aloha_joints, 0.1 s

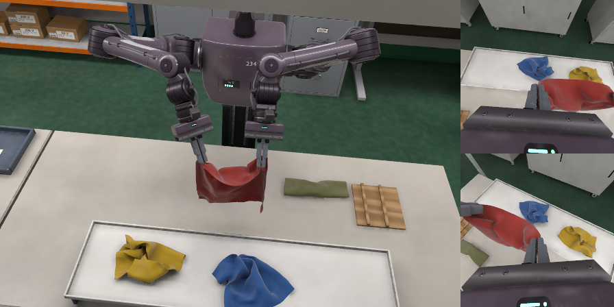R joints 128 47 -103 114 -61 8 -51, 535 -86 1193, 50 36 -79, 58 -81 0, 3. L joints 138 30 -110 115 -73 -1 -5, 532 90 1192, 64 0 -77, 1 -100 0, 3. Torso joints 752. Base. Camera 1406 46 2130, -69 -4 -72, -9 100 3
[2.405, 0.519, -1.917, 2.014, -1.274, -0.013, -0.087, 0.03, 2.240, 0.825, -1.800, 1.993, -1.065, 0.142, -0.898, 0.03, 0.752, 0.000, 0.000, 0.000]

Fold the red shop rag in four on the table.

[2.378, 0.526, -1.928, 2.031, -1.265, -0.032, -0.079, 0.04, 2.213, 0.833, -1.813, 2.014, -1.055, 0.114, -0.901, 0.05, 0.752, 0.000, 0.000, 0.000]
